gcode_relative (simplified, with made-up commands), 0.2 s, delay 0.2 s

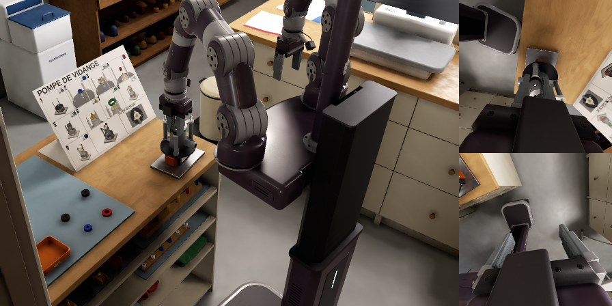R 278 -306 310, 0 0 -100, 0 -100 0, 94. L 422 73 174, 0 0 -100, 98 20 0, 24. Base. Camera -576 998 1159, 50 -61 -62, -74 -67 6

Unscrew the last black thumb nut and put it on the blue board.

T2 G91 G1 X0.0 Y0.3 Z0.1 A0.1 B0.0 C17.1 S39.3
